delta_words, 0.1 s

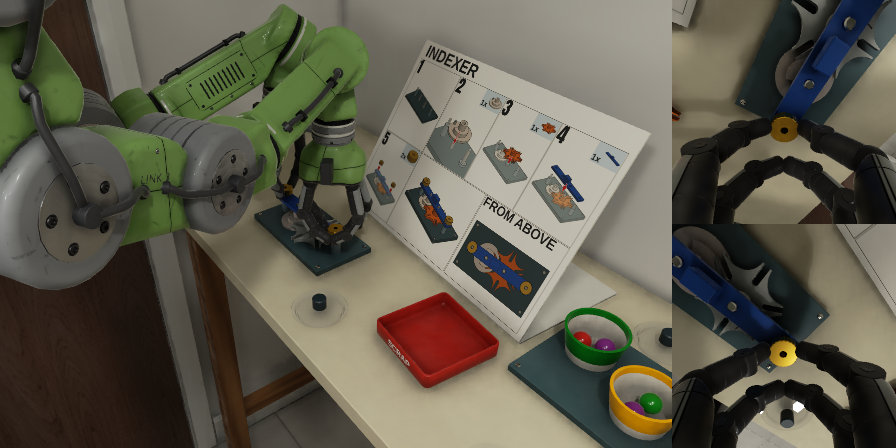R -11 509 724, -1 100 -7, 98 0 -20, 19, tips 19 -18 146, 18 17 146, -18 6 142, -18 -6 142. L -108 508 869, -12 99 6, -45 0 -89, 20, tips 18 18 146, 18 -18 146, -18 -6 142, -18 6 142. Base. Camera 569, -1 56 83, 100 1 0

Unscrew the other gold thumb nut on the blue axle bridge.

R right 5 down 1 near 2 ccw 18 close 15t500515494i500479492m500490495r500510495 L left 3 near 5 ccw 18 close 15t500485493i500520491m500509496r500491496 B500500500
